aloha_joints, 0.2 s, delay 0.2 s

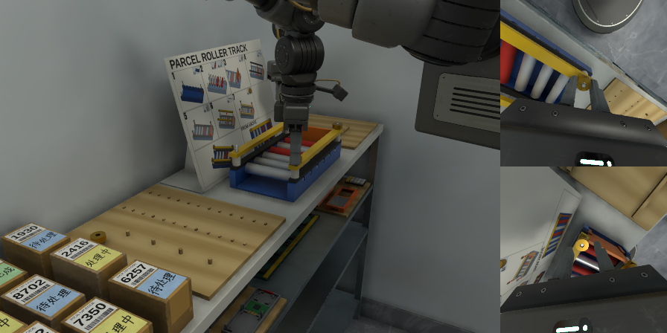R joints 113 -5 -135 77 -48 32 -155, 590 -49 949, 0 0 -100, -50 -87 0, 38. L joints 105 23 -114 134 -68 -2 -125, 377 171 921, 0 0 -100, -61 79 0, 24. Torso joints 730. Camera -162 825 1247, 66 -64 -38, -70 -72 0
[1.832, 0.406, -1.986, 2.346, -1.181, -0.038, -2.176, 0.22, 1.967, -0.084, -2.358, 1.340, -0.832, 0.556, -2.708, 0.35, 0.730]

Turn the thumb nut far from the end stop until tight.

[1.829, 0.408, -1.974, 2.353, -1.191, -0.037, -2.543, 0.12, 1.930, -0.097, -2.370, 1.316, -0.826, 0.542, -2.701, 0.35, 0.730]
